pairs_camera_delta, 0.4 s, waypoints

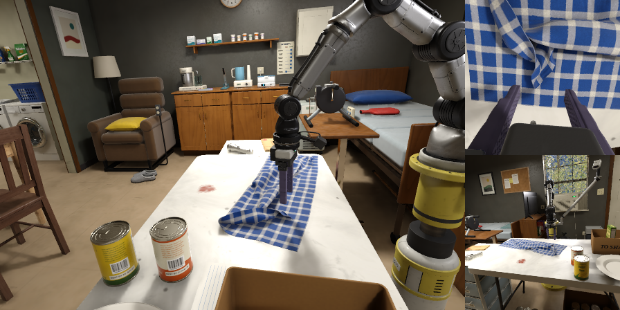R 150 106 680, 7 94 34, 43 -34 84, 55. Camera 419, -6 -94 -34

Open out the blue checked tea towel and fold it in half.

position x=-6 y=+7 z=-12 rotation rx=-0.3 ry=-2.5 rz=-0.4
